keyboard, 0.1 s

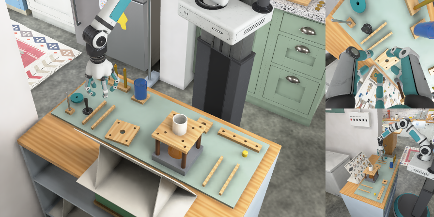R -226 1136 1232, 1 100 0, 84 -1 -54, 61, tips 0 -38 147, 37 -12 147, 23 31 147, -23 32 146, -37 -12 147. Base. Camera 1333, 1 71 70, 100 -2 0

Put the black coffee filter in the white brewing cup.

> a15 f5 w10
